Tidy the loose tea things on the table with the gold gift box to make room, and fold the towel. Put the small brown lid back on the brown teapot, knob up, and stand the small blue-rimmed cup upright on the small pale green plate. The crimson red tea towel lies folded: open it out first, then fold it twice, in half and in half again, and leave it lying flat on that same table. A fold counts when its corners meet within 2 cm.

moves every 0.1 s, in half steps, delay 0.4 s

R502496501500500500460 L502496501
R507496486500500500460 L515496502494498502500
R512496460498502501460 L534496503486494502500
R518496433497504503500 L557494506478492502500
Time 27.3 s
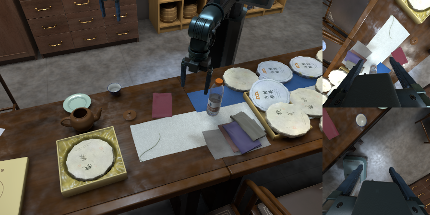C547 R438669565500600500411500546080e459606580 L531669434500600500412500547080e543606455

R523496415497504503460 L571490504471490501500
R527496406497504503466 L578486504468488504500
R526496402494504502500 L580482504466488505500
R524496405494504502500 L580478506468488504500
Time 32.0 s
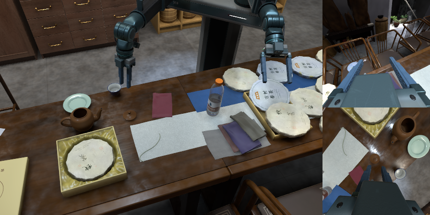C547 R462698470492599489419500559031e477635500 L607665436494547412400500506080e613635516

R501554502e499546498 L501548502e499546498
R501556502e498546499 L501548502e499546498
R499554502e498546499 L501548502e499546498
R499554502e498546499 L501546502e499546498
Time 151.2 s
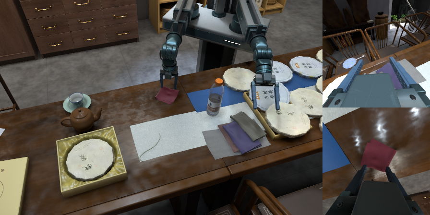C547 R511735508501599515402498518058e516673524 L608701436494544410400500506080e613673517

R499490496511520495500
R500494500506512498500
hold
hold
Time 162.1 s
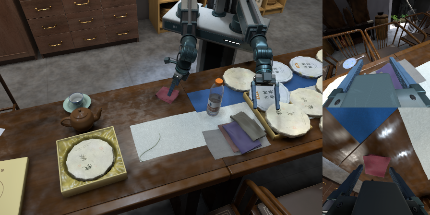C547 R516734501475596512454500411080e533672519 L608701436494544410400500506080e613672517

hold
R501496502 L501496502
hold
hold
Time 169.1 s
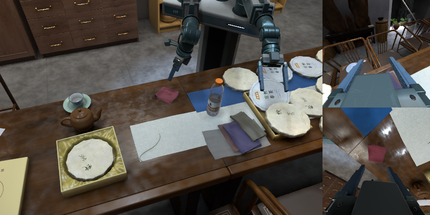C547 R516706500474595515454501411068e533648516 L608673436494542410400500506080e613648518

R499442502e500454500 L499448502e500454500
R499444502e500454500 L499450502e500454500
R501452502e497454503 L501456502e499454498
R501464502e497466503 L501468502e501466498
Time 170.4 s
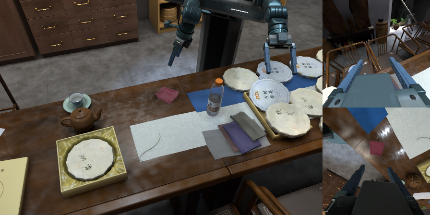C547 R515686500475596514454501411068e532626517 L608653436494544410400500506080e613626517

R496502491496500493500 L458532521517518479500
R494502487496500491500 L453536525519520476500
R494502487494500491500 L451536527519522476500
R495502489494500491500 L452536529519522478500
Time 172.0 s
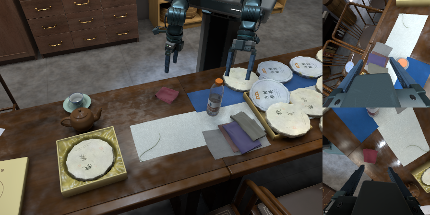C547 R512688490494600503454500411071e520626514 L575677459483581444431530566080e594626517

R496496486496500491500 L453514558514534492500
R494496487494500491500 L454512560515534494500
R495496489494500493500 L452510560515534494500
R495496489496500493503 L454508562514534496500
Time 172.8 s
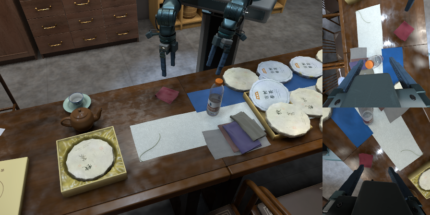C547 R510688484506600495454498411075e512626512 L555684482475593474475519595080e582626520

R496494486496498493500 L458498567513536503500
R496494486496500493500 L456496569514536505500
R494494487494500491500 L456494569512534505500
R495492489494500491500 L458492569512534507500
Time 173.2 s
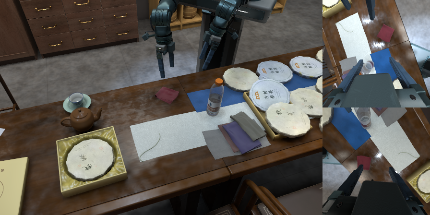C547 R509688481512599491454498411078e508626512 L546685496471595490499510599080e577626523

R497492488496500491500 L461488570511534510500
R497492488496500493500 L464488565511532510500
R496492493497500495500 L470488558508528508500
R499494496497500497500 L480490541506520507500
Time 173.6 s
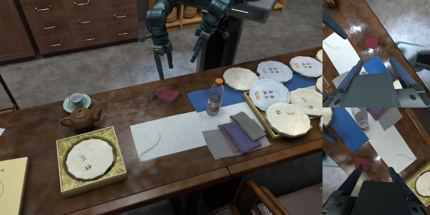C547 R507687478518598488454497411078e504626510 L537685510468595506525502597080e571626526

R499494498
L499496504
hold
hold
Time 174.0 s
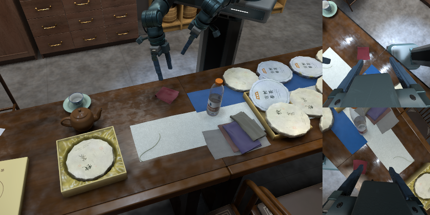C547 R507686476523596485454497411078e500626509 L529683522466592520545498589080e567626530

hold
hold
R503498503 L504498501
hold
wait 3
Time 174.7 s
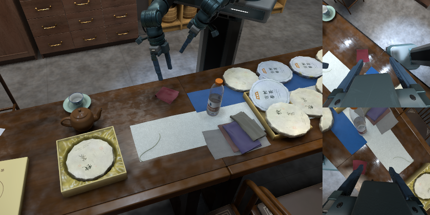C547 R506686475523596485454497411078e499625509 L529683523465591521547497588080e566625530

R501502502e498506501 L501504504e500506500
R501512502e499516502 L501514504e500516500
R501524502e499526502 L501524502e499526498
R502532501e500536500 L501534502e499536498
R502542501e502542499 L501544502e498542501
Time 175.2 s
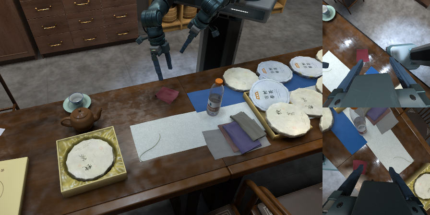C547 R507686476523596485454497411078e500625509 L529683523465591521547497588080e566625530

R501552502e504546499 L501552502e494546502
R501556502e503546497 L501558502e494546502
R501554502e502546499 L501554502e496546501
R501554502497500497500e500546500 L502552501e498546501
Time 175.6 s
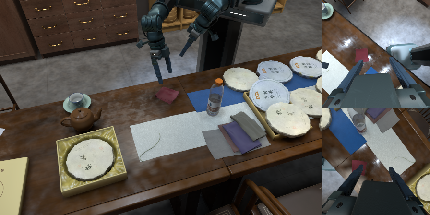C547 R507692476523596485454497411078e500630509 L529689524465591521547497588080e566630530

R501552502e499546502 L502552501e499546498
R501554502e500546500 L501554502e498546501
R501556502e502546499 L501554502e498546501
R501554502e502544499 L501552502e498544501
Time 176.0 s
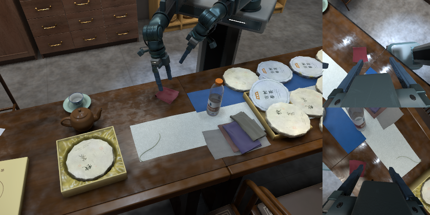C547 R507702476522597486454497411078e500640509 L529699523466592520547498588080e566640530

R501554502e500546500 L501552502e500546500
R501552502e500546500 L501552502e500546500
R501554502e502546499 L501554502e498546501
R501556502e502546499 L502554501e498546501
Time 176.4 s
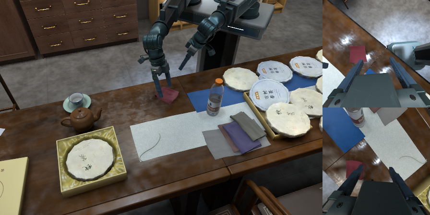C547 R507712476522596485454497411078e500650509 L529710523467592520547498588080e566650530

R502556501e502546499 L502554501e498546501
R502554501e502546499 L501552502e500546500
R501552502e500546500 L501550502e499546498
R501554502e500544500 L501552502e498544501
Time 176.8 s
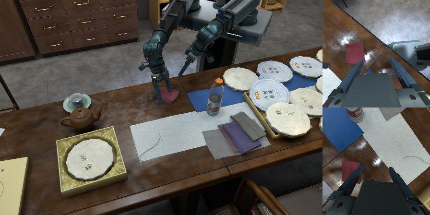C547 R507722476522596485454497411078e500660509 L529719523467592520547498588080e566660530

R501552502e500546500 L501550502e500546500
R501544502e497546503 L501544502e503546497
R501532502e495538503 L502532501e505538497
R501518502e498520501 L502516501e501520498
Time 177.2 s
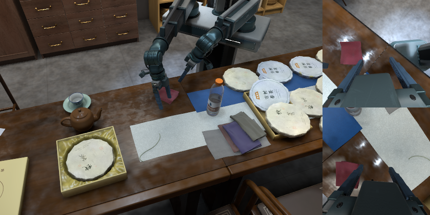C547 R507732476522596485454497411078e500670509 L529729523466592520547498588080e566670530

L501502502
hold
hold
hold
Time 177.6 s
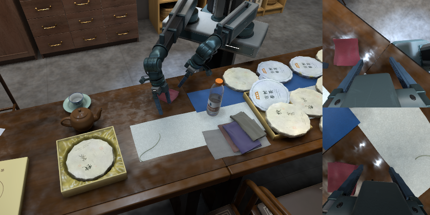C547 R507741476523596484454497411078e499680509 L529738523465591521547497588080e566680530

R495498503 L492498502
R487498506 L486498504
hold
L497498503
hold
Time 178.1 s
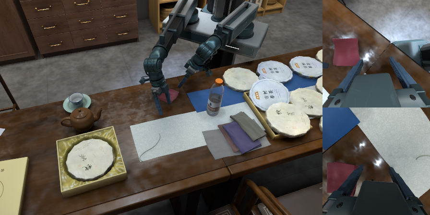C547 R507741476523596484454497411078e499680509 L529738523465591521547497588080e566680530

hold
hold
L501498502502500499500
R501500502 L501500502
R501502502 L502502501500500500500
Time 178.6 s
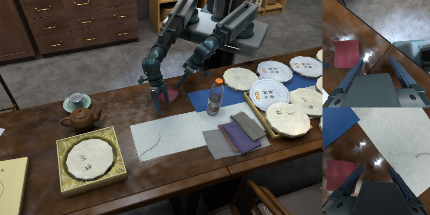C547 R505741476523596484454497411078e498680510 L527738524465591521547497588080e565680530

R501504502 L502504501
R501504502 L501506502
R501506502 L501506502
R501506502 L501506502
R501506502 L501506502
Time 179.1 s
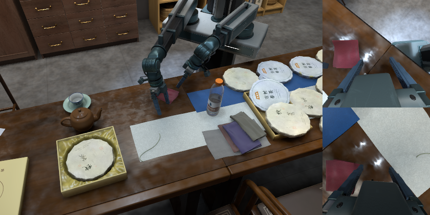C547 R505742476523596484454497411078e498681510 L527739524465591522547497588080e565681530

R501506502 L501506502
R500506500 L501506502
R501506502 L501506502
R501498502 L501498502
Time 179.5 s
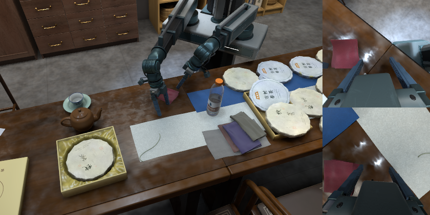C547 R505743476523596484454497411078e498683510 L527740524465591522547497588080e565683530

hold
hold
hold
hold
hold
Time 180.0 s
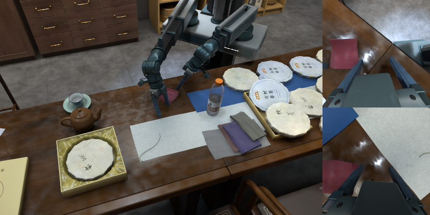C547 R505744476523596484454497411078e498684510 L527741524465591522547497588080e565684530

hold
L500500500497500497500
L500502500
L500502500497500495500
L502502499
L500502500497500495500
hold
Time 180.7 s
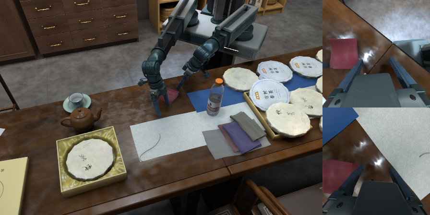C547 R505744476524596485454497411078e498684510 L527742524467592521547497588080e564684530

L501500502499500496500
L502500501498500494500
L501502502497500495500
L501502502497500495500
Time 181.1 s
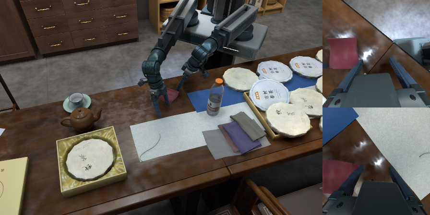C547 R505744476524596485454497411078e498684510 L527743524470593519547497588080e563684531

hold
L500500500497500497500
L501500502497500495500
L501500502
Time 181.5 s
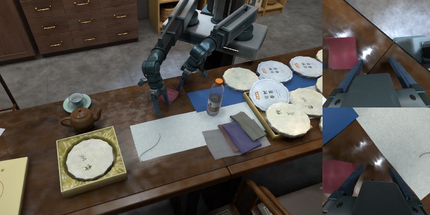C547 R505744476524596485454497411078e498684510 L527744524473595517547497588080e561684531

L501500502499500496500
L501500502498500494500
L501500502497500495500
R500498500500500500500 L501498502500500500500
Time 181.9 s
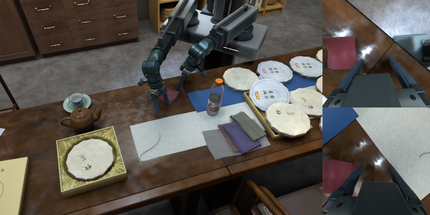C547 R505744476524596485454497411078e498684510 L527744524476596516547497588080e560684532

L502498499502500499500
hold
hold
hold
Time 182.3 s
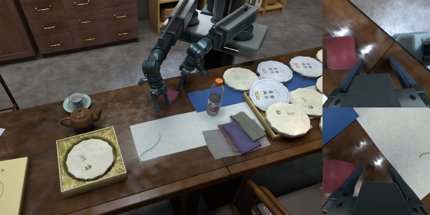C547 R505744476523596485454497411078e498684510 L527745524478597513546499589080e558684533

hold
R501498502 L502500499501500498500
R503498505
R504498507
R504498509
R504498509
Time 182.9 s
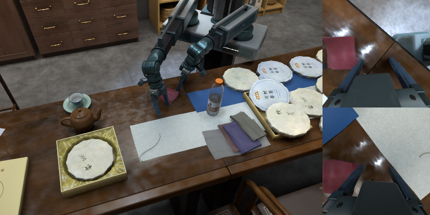C547 R505744476523596485454497411078e498684509 L527745524477596514547498588080e559684533

R506498509
R506498509
R504498507
R503498505
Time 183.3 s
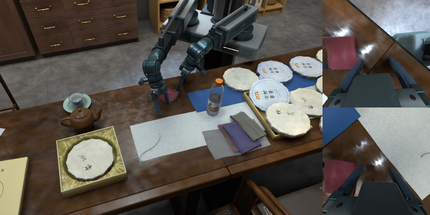C547 R505744478523596485454497411078e498684511 L527745524478597513547499588080e558684533

R503498503
hold
hold
hold
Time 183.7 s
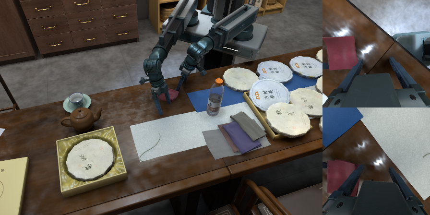C547 R506744479523596485454497411078e499684512 L527745524478597513547499588080e558684533

hold
hold
R499498498
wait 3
L502498499503500497490
L502496501503498505500
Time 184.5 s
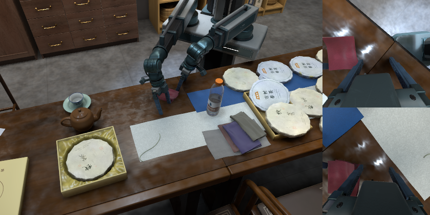C547 R507744479523596485454497411078e499684513 L527745524478597513547499588080e558684533

L502490501502498514500
L501484502502498522500
L497478497499498527500
L491478482495496526500
L483480467492496523500
L478484456490496515500
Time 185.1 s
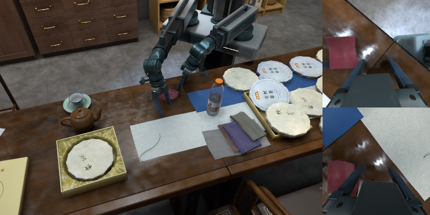C547 R507745479524596485454498411078e499684512 L528744524471595514546501589070e561684534

L477490450488496509500
L475492451489496505500
L475492453489498505500
L479492458489498505500
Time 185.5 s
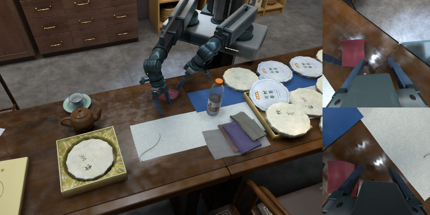C547 R507745479524596485454498411078e499684512 L525740519455589510543512589070e568684533

L483494467491498504500
L491496482
hold
hold
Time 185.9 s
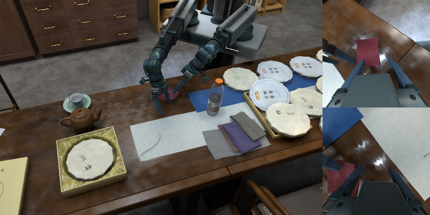C547 R507745479524596485454498411078e499684512 L519739509451587502541521589070e566684528

hold
L499500502498498499500
L499502504493498496500
L499506504492498492500
L501508504493498489500
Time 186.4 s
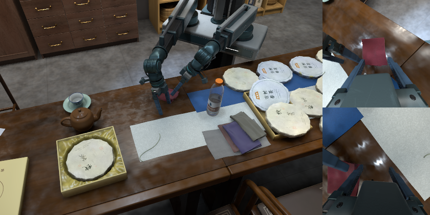C547 R507745479524596485454498411078e499684512 L518738505450586499540524589070e564684525

L499508502493498489500
L501506502493498489500
L500506500497500490500
L500502500503500495500
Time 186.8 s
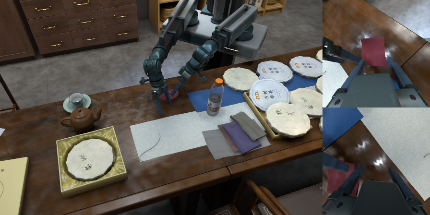C547 R507745479524596485454498411078e499684512 L517740505453588495539526588070e563684528

L500500500506500498500
L501500502506502498500
L501500502505502497500
L501500502506500498500
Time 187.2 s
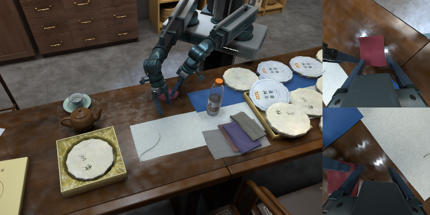C547 R507745479524596485454498411078e499684512 L517741505460591492541526588070e559684530

L501500502506500498500
L500500500505502497500
L500500500505502497500
L501500502505502497500
